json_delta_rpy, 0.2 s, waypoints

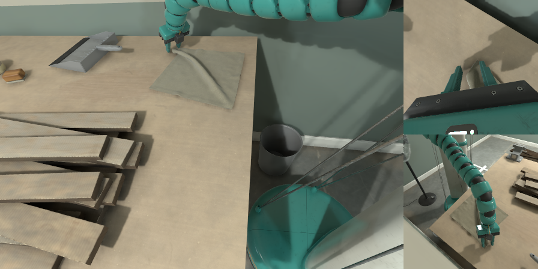R 814 118 841, 47 0 -88, 1 -100 1, 40. Camera 15 465 1318, 55 -29 -79, -56 -82 -9

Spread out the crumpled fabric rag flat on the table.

{"arm": {"position": {"x": 0.1, "y": -0.2, "z": 1.0}}}
